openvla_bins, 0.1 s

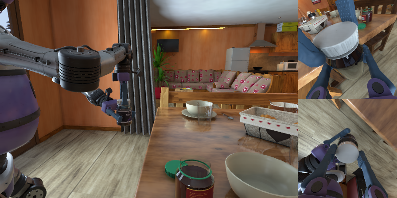R -113 3 748, 1 98 20, 26 19 -95, 57. L -103 77 755, 77 42 -48, -59 16 -79, 72. Camera 317, 0 -98 -21

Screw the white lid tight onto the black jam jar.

128 128 129 128 157 135 121 128 128 128 128 128 128 158
